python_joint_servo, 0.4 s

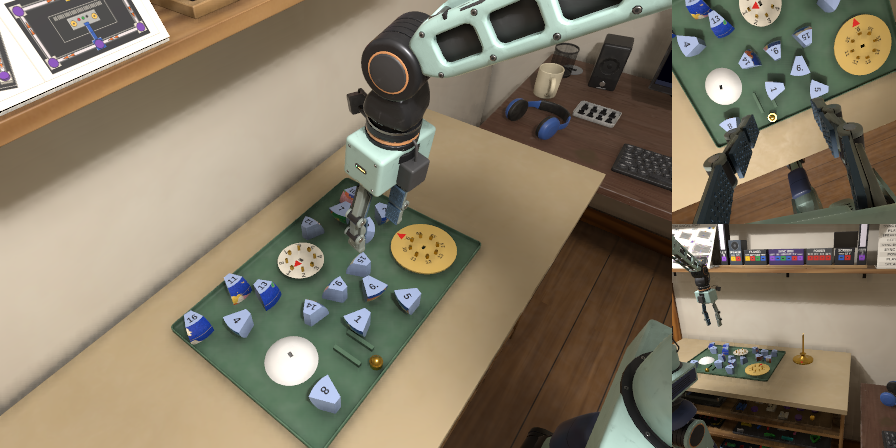R joints -26 9 -22 114 -1 50 14, 465 22 296, 13 -7 -99, -16 -99 5, 65. Torso joints 430. Base. Camera 198 425 791, 45 -53 -72, -78 -63 -3
arm.servo_j([-0.459, 0.164, -0.389, 1.997, -0.020, 0.868, 0.244])
arm.gripper.move(0.065)
torso.move(0.430)
base.move(0.000, 0.000, 0.000)

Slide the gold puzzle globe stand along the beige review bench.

arm.servo_j([-0.274, 0.248, -0.459, 1.904, 0.027, 0.773, 0.074])
